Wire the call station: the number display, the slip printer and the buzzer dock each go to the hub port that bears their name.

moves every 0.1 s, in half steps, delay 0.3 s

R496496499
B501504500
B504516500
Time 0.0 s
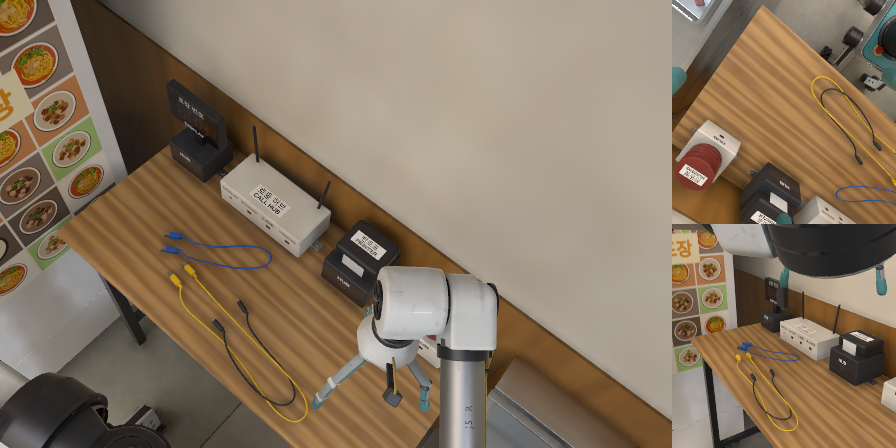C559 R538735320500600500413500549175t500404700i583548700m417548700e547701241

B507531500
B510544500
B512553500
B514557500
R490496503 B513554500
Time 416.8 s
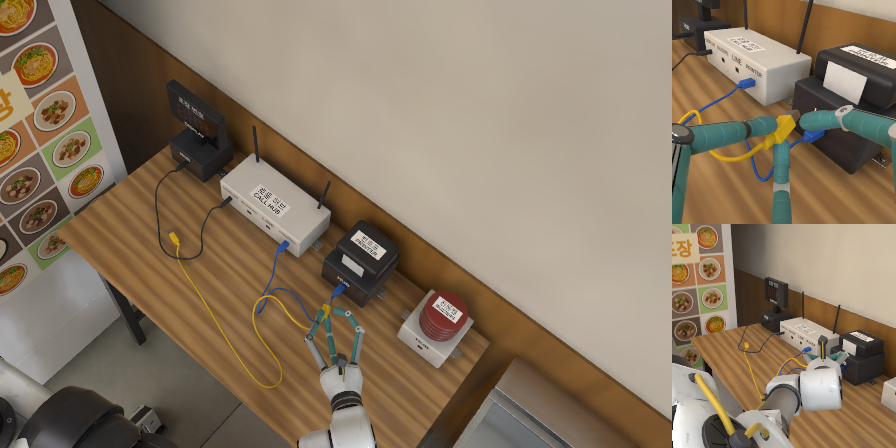C559 R529806371486529595590543500019t500487700i519511696m488504702e527754218

R588510439502532537500e484478473
R588516439502532537500e488480479
R588520441502532537500e491484484
R585526442500530538500e495486490
R583532448500530538500e501486496
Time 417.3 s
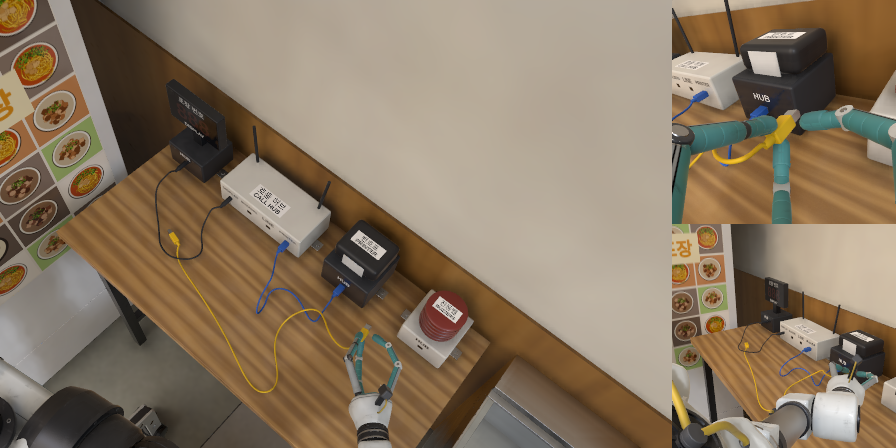C559 R551808357502526596571568480019t500487700i519511696m488504702e523747210

R578538463500530536500
R570544481502528532500
R550544502501522523500
R530538518499514516500
R513524519
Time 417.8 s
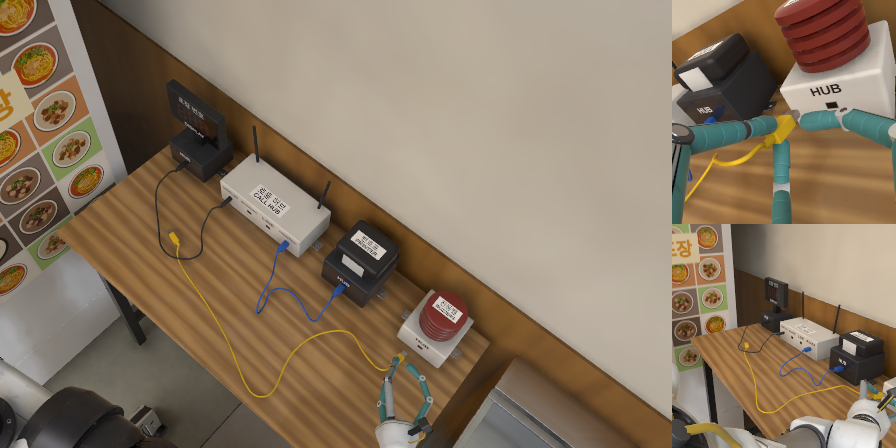C559 R568815348513528595547583469019t500487700i519511696m488504702e522745209

R502512513499504504500
hold
R496498501
hold
hold
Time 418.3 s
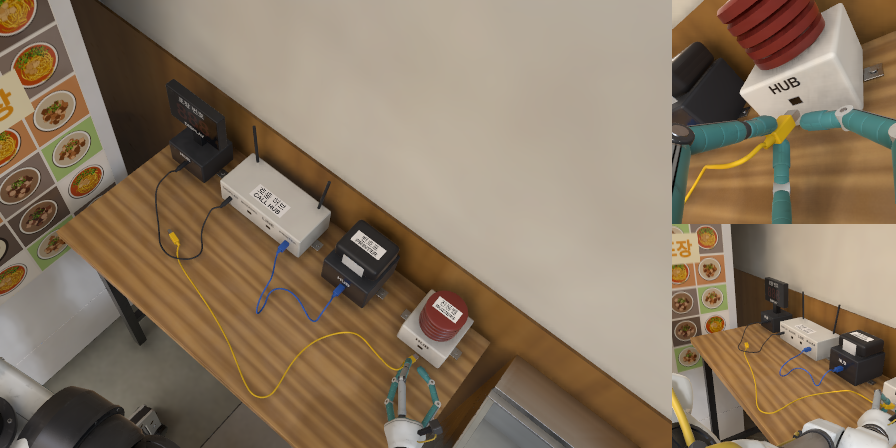C559 R574821350518529594536587466019t500487700i519511696m488504702e523752212

hold
hold
R496494501
hold
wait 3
R508494513502494501500
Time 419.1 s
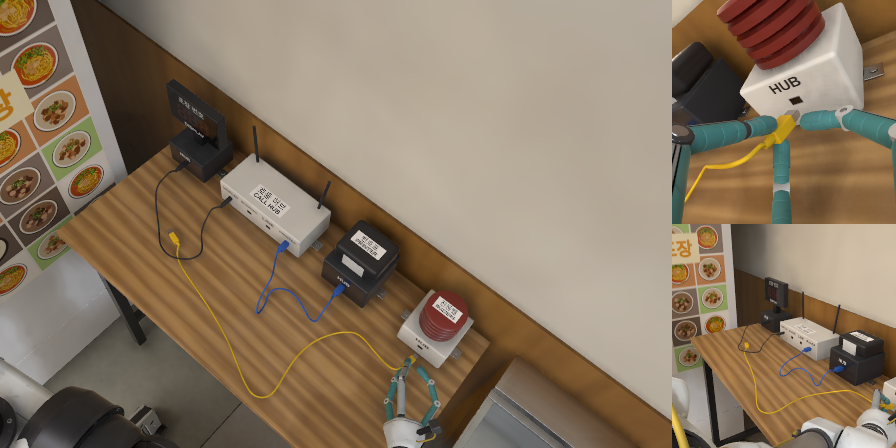C559 R574821350519529594536587466019t500487700i519511696m488504702e522753212

R518492523501490503500
R521494526500490500500
R514500520
R504502512
R499500508
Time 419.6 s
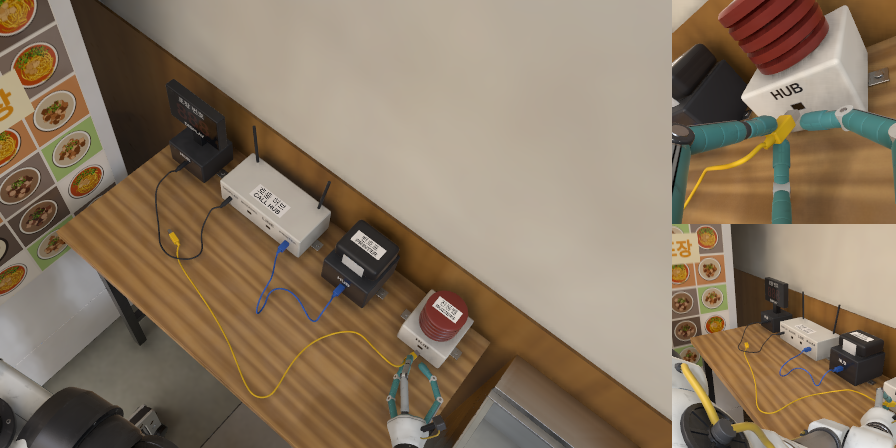C559 R575820353515528595537587468019t500487700i519511696m488504702e527749215

R497500509
R499500510
R501500511500496500500
R504500508500490500500
R511500506500488500500
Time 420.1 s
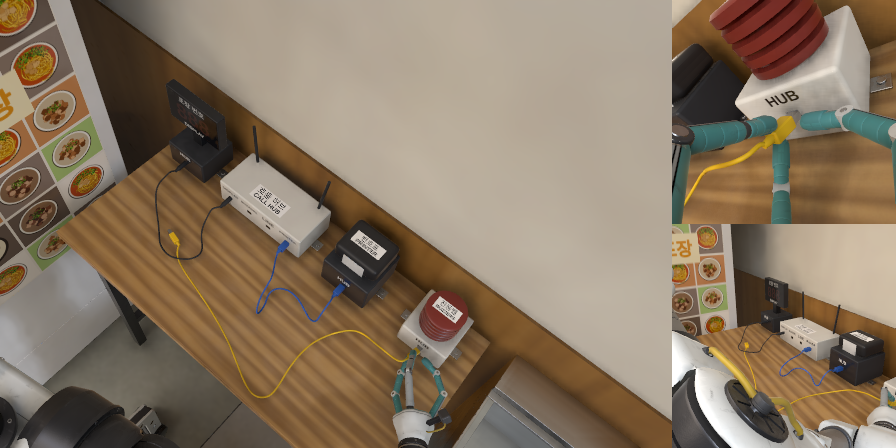C559 R577821356514529595538587468020t500487700i519511696m487503702e532746220

R513500500500486500500
R513502498500486500500
R510502497500486500500e516496527
R506504502e513498523
R503502503500494500500e512498521
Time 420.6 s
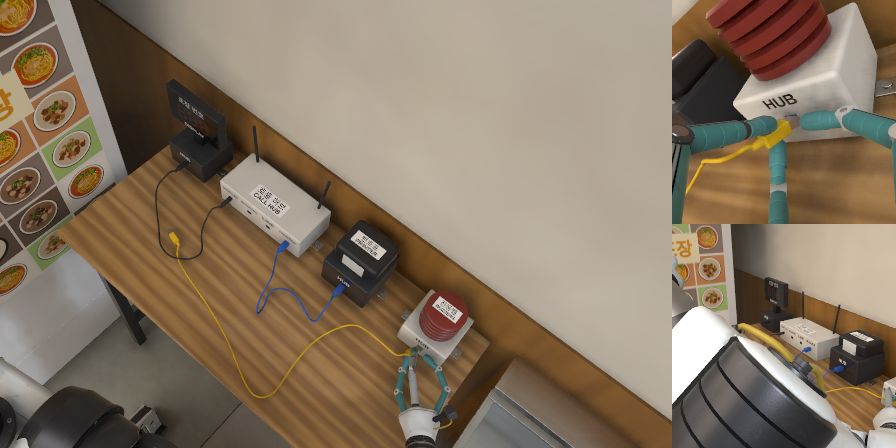C559 R579822357506528596540587471019t500487700i519511696m487501702e538741227

R501500503e509500516
R499498502
hold
R497498501498500499500
hold
